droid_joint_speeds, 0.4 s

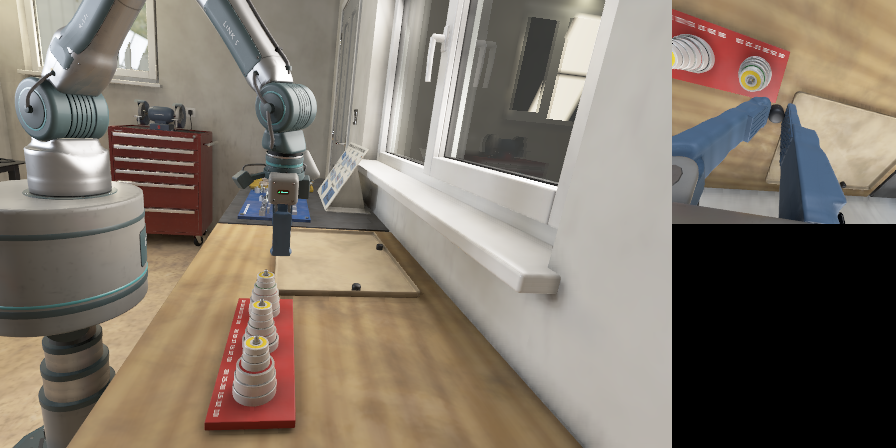R joints 52 35 106 9 43 -36, 373 -399 925, 6 10 -99, 39 91 12, 18. Torso joints 200. Base. Camera 115 -991 1156, 51 81 -27, 86 -51 9

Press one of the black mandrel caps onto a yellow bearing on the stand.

[0.18, 0.05, -0.01, -0.01, -0.01, -0.18, 1.00, 0.000, 0.000, 0.000, 0.000]
